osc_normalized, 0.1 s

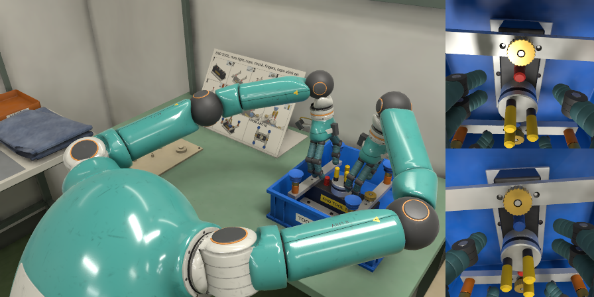R 581 -230 118, 0 20 -98, -100 1 0, 67, tips 0 -43 145, 12 42 147, -12 41 147. L 583 -126 120, 0 -19 -98, 100 -2 1, 67, tips 0 43 145, 12 -41 147, -12 -42 146. Camera -286 -602 774, 60 61 -52, 69 -72 -4

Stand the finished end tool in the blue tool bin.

[0.001, -0.062, 0.103, 0.000, 0.000, 0.000, -0.08, 0.000, 0.000, 0.000, 0.000, 0.000, 0.000, 0.000, 0.000, 0.000, 0.008, 0.061, 0.103, 0.000, 0.000, 0.000, -0.08, 0.000, 0.000, 0.000, 0.000, 0.000, 0.000, 0.000, 0.000, 0.000]
